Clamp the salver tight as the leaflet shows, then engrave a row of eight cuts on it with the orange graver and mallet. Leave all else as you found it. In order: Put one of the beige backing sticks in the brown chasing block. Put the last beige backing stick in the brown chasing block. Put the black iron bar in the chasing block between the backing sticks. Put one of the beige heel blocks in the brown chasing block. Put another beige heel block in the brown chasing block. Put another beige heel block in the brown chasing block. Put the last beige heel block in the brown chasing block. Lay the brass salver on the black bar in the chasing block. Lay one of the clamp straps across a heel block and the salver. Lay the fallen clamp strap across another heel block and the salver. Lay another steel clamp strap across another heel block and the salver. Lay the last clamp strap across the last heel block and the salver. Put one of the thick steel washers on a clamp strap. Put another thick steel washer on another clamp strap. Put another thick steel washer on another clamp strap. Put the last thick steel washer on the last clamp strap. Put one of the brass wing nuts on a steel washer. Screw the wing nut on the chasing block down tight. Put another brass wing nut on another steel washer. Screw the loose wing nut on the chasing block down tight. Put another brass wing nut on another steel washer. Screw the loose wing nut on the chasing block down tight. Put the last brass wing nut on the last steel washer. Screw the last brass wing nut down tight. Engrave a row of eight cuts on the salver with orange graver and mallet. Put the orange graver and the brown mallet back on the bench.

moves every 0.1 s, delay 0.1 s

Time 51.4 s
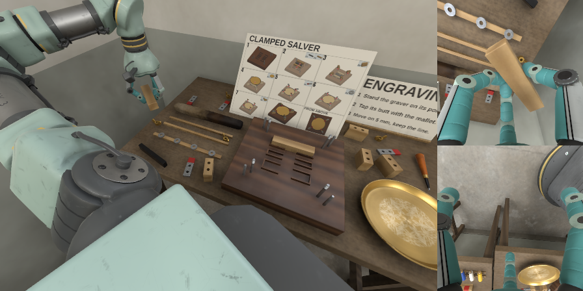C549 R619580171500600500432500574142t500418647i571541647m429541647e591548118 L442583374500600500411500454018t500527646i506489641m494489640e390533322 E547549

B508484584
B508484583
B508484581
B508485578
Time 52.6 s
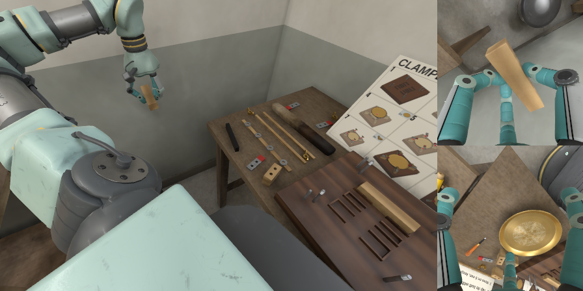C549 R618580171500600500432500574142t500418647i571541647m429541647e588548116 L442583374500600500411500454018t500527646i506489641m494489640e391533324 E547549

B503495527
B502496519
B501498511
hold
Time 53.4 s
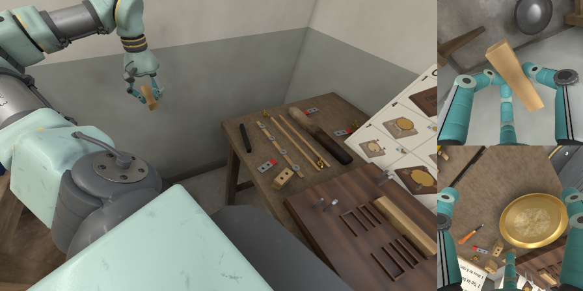C549 R619580171500600500432500574142t500418647i571541647m429541647e587548115 L442583374500600500411500454018t500527646i506489641m494489640e392533326 E547549

E495500
E475500
E443500
E409500
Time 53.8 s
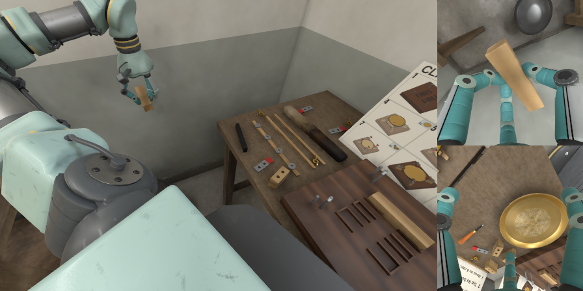C549 R623580182500600500426500567142t500418647i571541647m429541647e596548123 L429583369500600500415500447018t500527646i506489641m494489640e384533316 E542549

E383500
E372500
E378500
E400500
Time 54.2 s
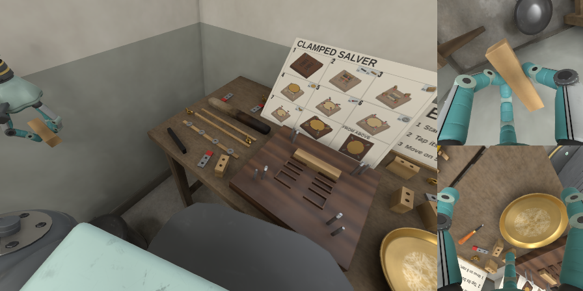C549 R630580250500600500403500523142t500418647i571541647m429541647e635548186 L369583318500600500452500412018t500527646i506489641m494489640e355533250 E513549

E435500
hold
hold
hold
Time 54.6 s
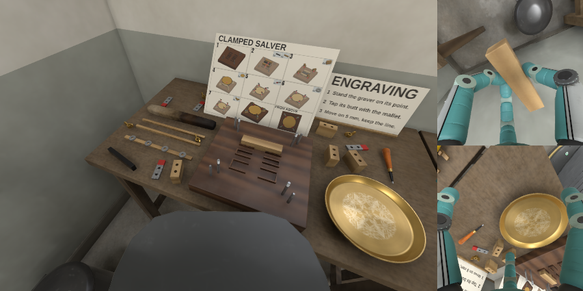C549 R622580279500600500400500500142t500418647i571541647m429541647e641548217 L353583288500600500473500404018t500527646i506489641m494489640e354533218 E500549

hold
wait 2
L509487501500507500500
L519475503500514500500
L533463506500524501500
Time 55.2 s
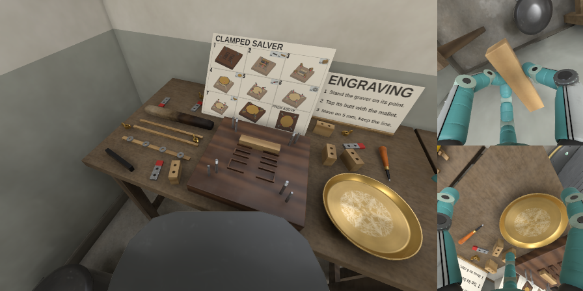C549 R622580279500600500400500500142t500418647i571541647m429541647e641548218 L355580288500600500468500405018t500527646i506489641m494489640e355532218 E500549

L544457508499530501500
L553462510499534501500
L559474511499534500500e500488530
L564486512500534500500e503483530
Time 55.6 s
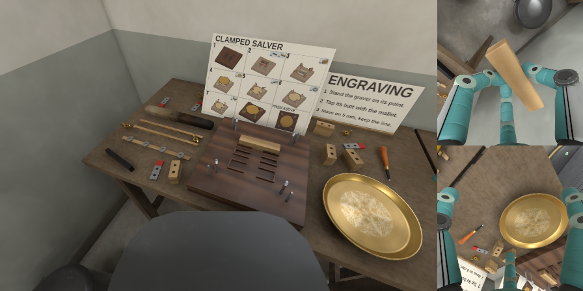C549 R622580279500600500400500500142t500418647i571541647m429541647e641548218 L371568291498600499436498423018t500527646i506489641m494489640e354528226 E500549

L567493512500534500500e509468529
L571496513500534500500e514459532
L576498514500536500500
L580499516500538499500
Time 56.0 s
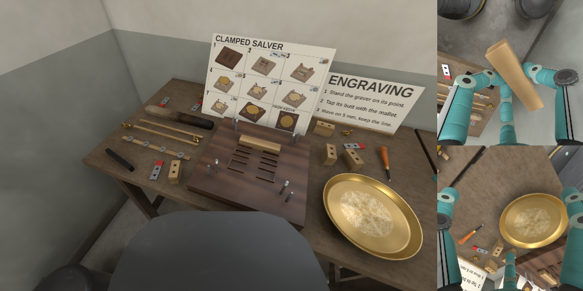C549 R622580279501600500400501500142t500418647i571541647m429541647e641548218 L393566296496600499412496453018t500527646i506489641m494489640e358515237 E500549

L583499517500539499500
L584499517501539499500
L585499516501540499500
L585500516501540498500e550463560
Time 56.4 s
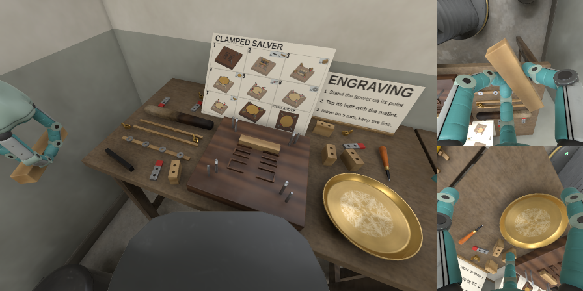C549 R622580279500600500400500500142t500418647i571541647m429541647e641548218 L420566301495600501400495496018t500527646i506489641m494489640e371499254 E500549

L585500516500540498500e555468561
L583500516500539499500e556478562
L577499515501537499500e551492561
L570499513501533499500e545503557
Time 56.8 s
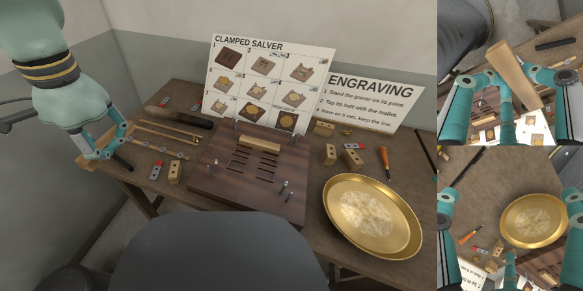C549 R622580279500600500400500500142t500418647i571541647m429541647e641548217 L447567307495600502408495540018t500527646i506489641m494489640e389490275 E500549

L561499512501529498500e535520558
L548499509501523498500e523539560
L533499506501517498500e512561562
L519499504e504566553
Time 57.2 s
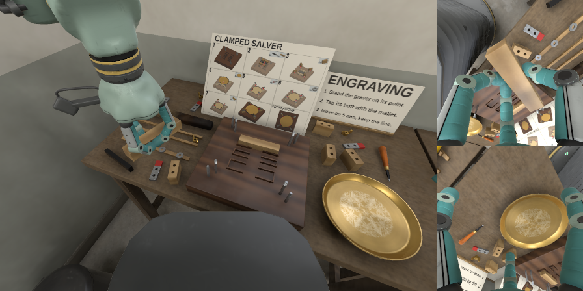C549 R621580279500600500400500500142t500418647i571541647m429541647e640548217 L464567310497600504424495565018t500527646i506489640m494489640e397500294 E500549

Le502549534
hold
hold
hold
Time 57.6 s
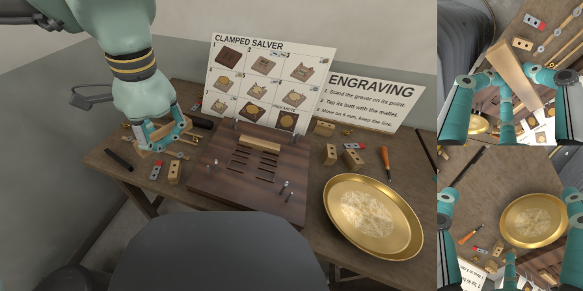C549 R622580279500600500400500500142t500418647i571541647m429541647e641548217 L467566311498600504426495567018t500527646i506489640m494489640e398512302 E500549

hold
hold
hold
hold
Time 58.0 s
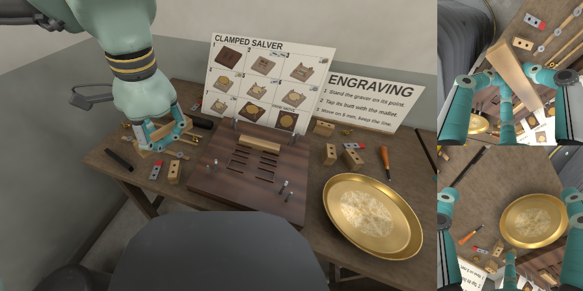C549 R622580279500600500400500500142t500418647i571541647m429541647e641548217 L467566311498600504426495567018t500527646i506489640m494489640e398512303 E500549

hold
L498498498
hold
hold
hold
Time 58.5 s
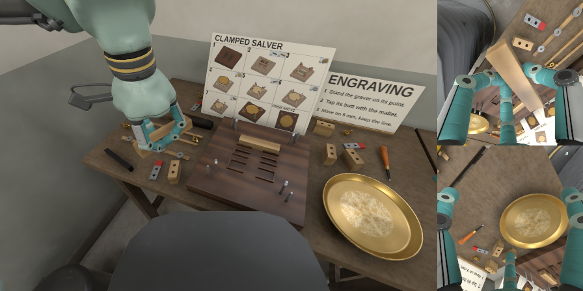C549 R622580279500600500400500500142t500418647i571541647m429541647e641548217 L467566311498600505426495567018t500527646i506489640m494489640e398512302 E500549

L487500500499505499500e488499492
L474501501499510499500e476496481
L456503502498518499500e462492466
L443503503498523500500e455491456
L435504504498527499500e452498452
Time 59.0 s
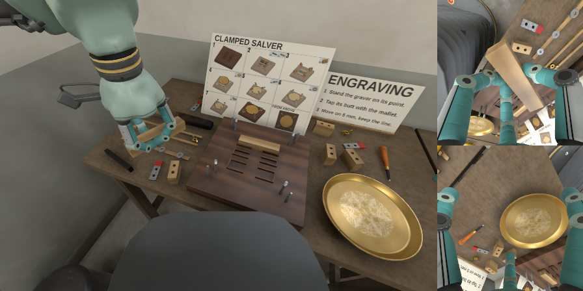C549 R621580279500600500400500500142t500418647i571541647m429541647e641548217 L458567312499600503435497576018t500527646i506489640m494489640e387510293 E500549

L435503505498527499500e454508456
L444503504498524499500
L456503503498519500500
L473501501499512501500
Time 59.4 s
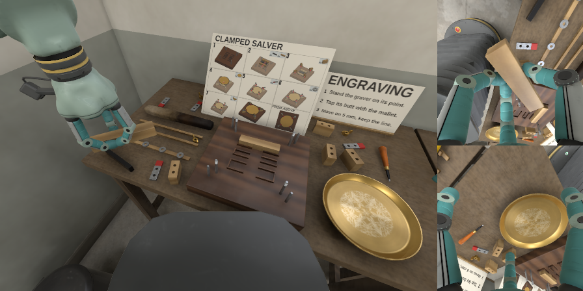C549 R622580279500600500400500500142t500418647i571541647m429541647e641548217 L438569314501600501460500592018t500527646i506489640m494489640e374513280 E500549

L486500500500506501500
hold
hold
hold
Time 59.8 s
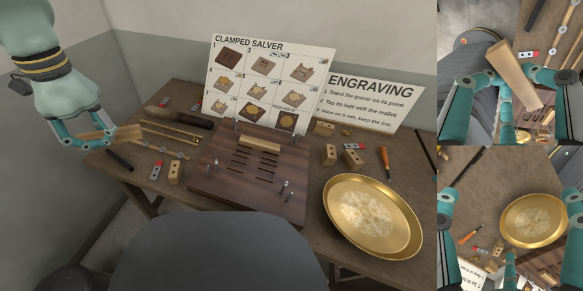C549 R622580279500600500400500500142t500418647i571541647m429541647e641548217 L433569314500600500467500594018t500527646i506489640m494489640e372514278 E500549

hold
Le503492498
Le506483493
Le508475489
Le510472488
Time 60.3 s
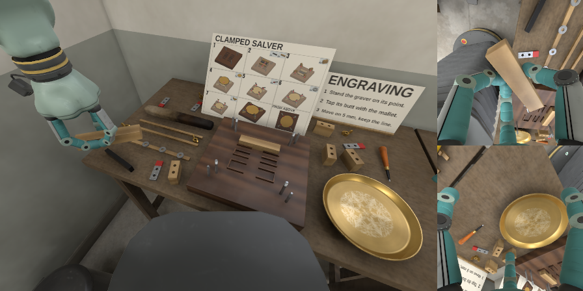C549 R622580279500600500400500500142t500418647i571541647m429541647e641549217 L433569314500600500467500594018t500527646i506489640m494489640e374509276 E500549

Le512470487
Le514469487
Le517469487
Le519469487
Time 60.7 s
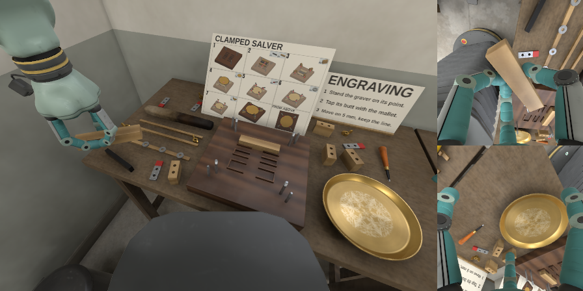C549 R622580279500600500400500500142t500418647i571541647m429541647e641549217 L433570314500600500467500594018t500527646i506489640m494489640e378499272 E500549

Le521469487
Le523468487
L494499496500499500500
L484500491500498500500
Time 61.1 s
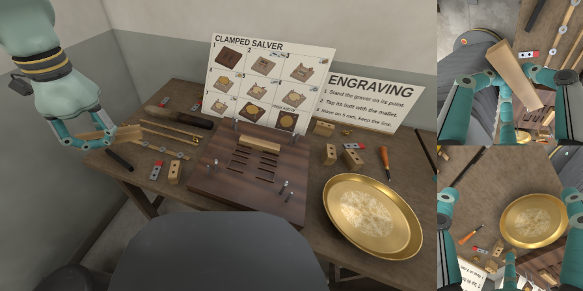C549 R622580279500600500400500500142t500418647i571541647m429541647e641548217 L433569314500600500467500594018t500527646i506489640m494489640e384489267 E500549

L468501482500495500500
L452503473500493500500
L441504466501491500500
L435505462500490500500
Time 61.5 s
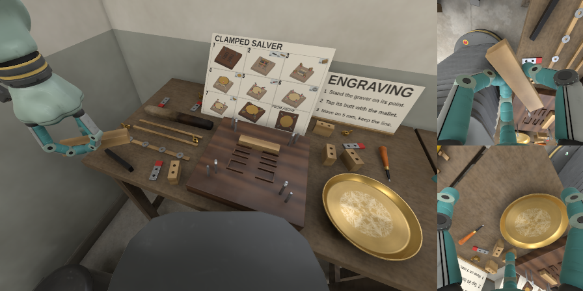C549 R622580279500600500400500500142t500418647i571541647m429541647e641548217 L422570308500600500461500592018t500527646i506489640m494489640e374494255 E500549

L434505461500489500500
L435505461499489501500
L435505462499490501500
L436505463499490501500
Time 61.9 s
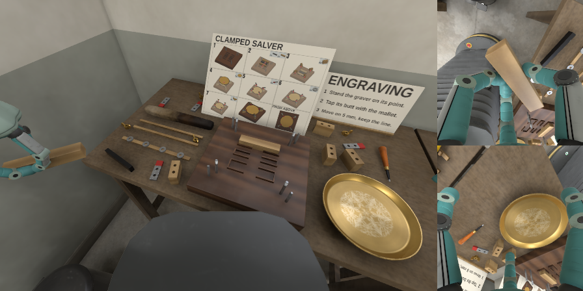C549 R622580279500600500400500500142t500418647i571541647m429541647e641549218 L401572296501600501451500587018t500527646i506489640m494489640e363506234 E500549

L441505465500491501500
L451504470499492501500
L465502478499494501500
L480500487
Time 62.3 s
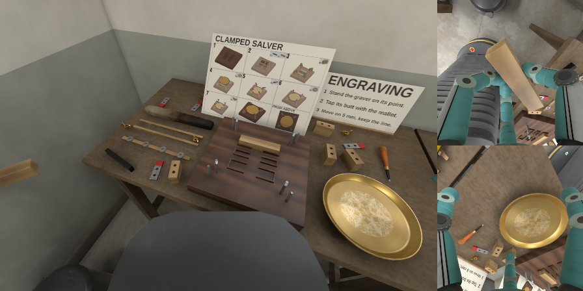C549 R622580279500600500400500500142t500418647i571541647m429541647e641549218 L383574286501600501442500582018t500527646i506489640m494489640e362512217 E500549

hold
L497499498
L498499499500500501500
hold
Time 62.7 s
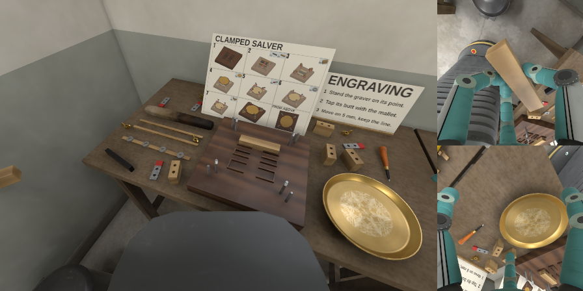C549 R622580279500600500400500500142t500418647i571541647m429541647e641548218 L379574284501600500441501580018t500527646i506489640m494489640e362511216 E500549

hold
L500498499e494513502
Le487527504
Le483538506
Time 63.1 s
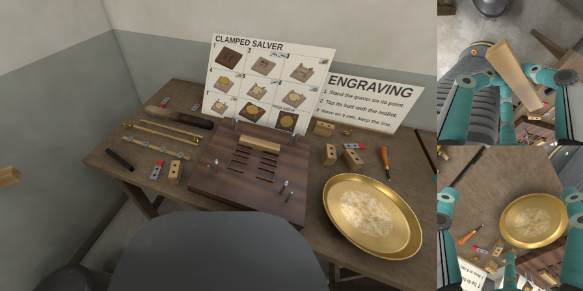C549 R622580279500600500400500500142t500418647i571541647m429541647e641549218 L379574284500600500441500580018t500527646i506489640m494489640e360514216 E500549

Le483540509
Le485539511
Le487537512
Le489535513
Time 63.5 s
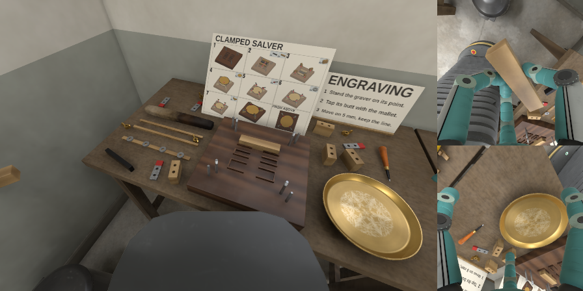C549 R622580279500600500400500500142t500418647i571541647m429541647e641548218 L379574284500600500441500581018t500527646i506489640m494489640e355527219 E500549

Le491532513
Le493528514
Le494525512
Le495523512
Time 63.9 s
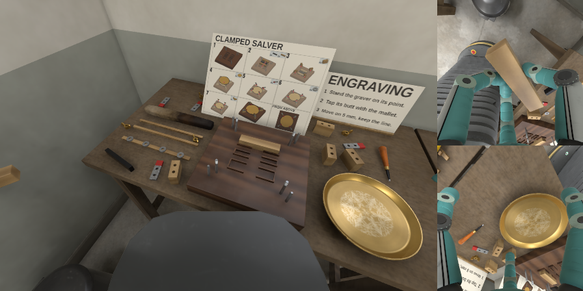C549 R622580279500600500400500500142t500418647i571541647m429541647e641548218 L379574284500600500441500580018t500527646i506489640m494489640e353537222 E500549

Le496520511
Le497517510
Le497516509
hold
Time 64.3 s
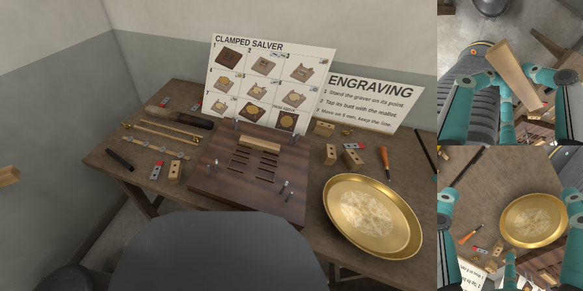C549 R622580279500600500400500500142t500418647i571541647m429541647e641549218 L379574284500600500441500581018t500527646i506489640m494489640e352543225 E500549

Le498512509
hold
Re501501501 Le499510507
hold
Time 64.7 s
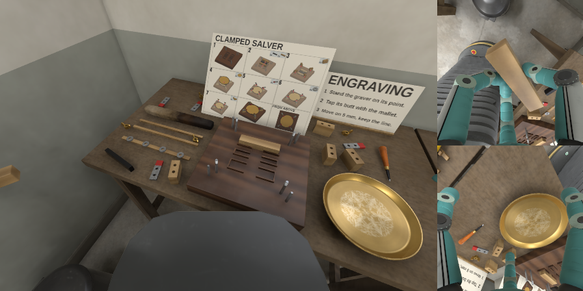C549 R622579279500600500400500500142t500418647i571541647m429541647e641548218 L379574284500600500441500581018t500527646i506489640m494489640e351546227 E500549

hold
hold
hold
L512500504500502500500
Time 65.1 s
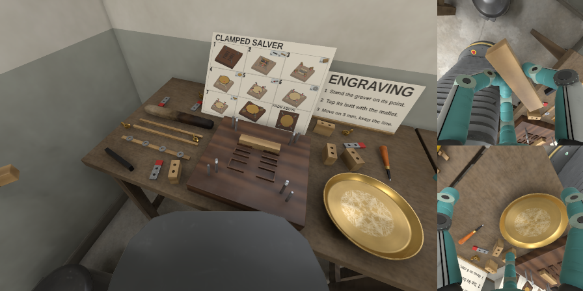C549 R622579279500600500400500500142t500418647i571541647m429541647e641548218 L379573284500600500441500580018t500527646i506489640m494489640e351547228 E500549

L526500510500505500500
L545501519501509500500
L558501526501512500500e505497563
L567501530501513500500e511496578
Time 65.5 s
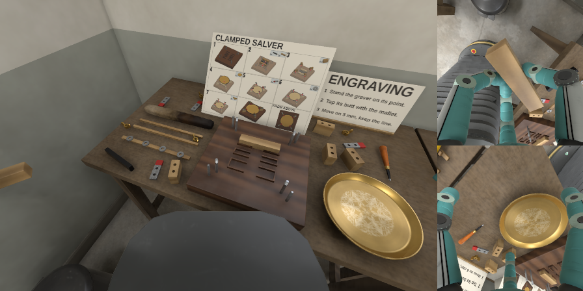C549 R622579279500600500400500500142t500418647i571541647m429541647e641548218 L388574288500600500446500584018t500527646i506489640m494489640e352547241 E500549

L571501531501514500500e517496584
L573501531502514500500e526496588
L573501531502515499500e535495587
L573501531501515499500e541493583
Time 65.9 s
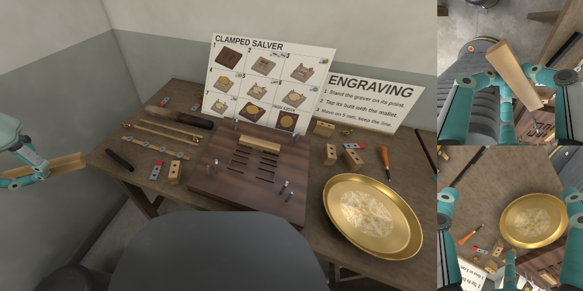C549 R622580279500600500400500500142t500418647i571541647m429541647e641548217 L412575298499600502460498592018t500527646i506489640m494489640e359546269 E500549

L572501531501514499500e547496579
L572501530501514499500
L573501529502514499500
L575501525502515499500
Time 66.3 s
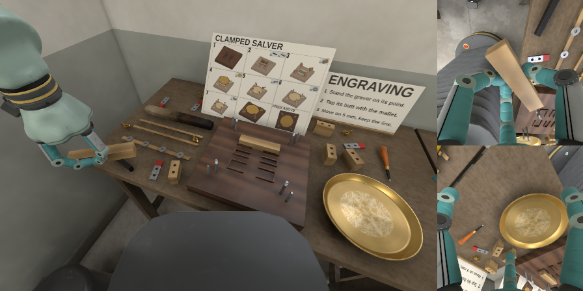C549 R622580279500600500400500500142t500418647i571541647m429541647e641548217 L436576309500600502476498597018t500527646i506489640m494489640e375544295 E500549

L576501520502515499500
L577500515502515499500
L577499510501514499500
L578499507501514499500
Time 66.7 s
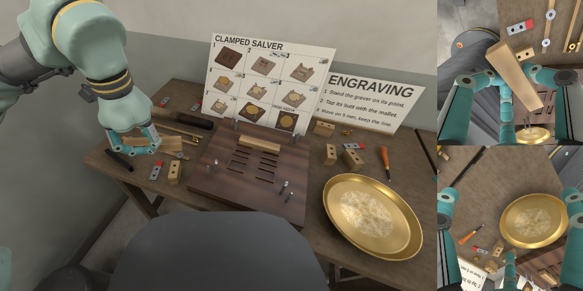C549 R622580279500600500400500500142t500418647i571541647m429541647e641548217 L461577316501600504493496600018t500527646i506489640m494489640e398543312 E500549

L578499506501514499500e575499531
L578500506502515499500
L577504506502515498500
L573515506502515498500
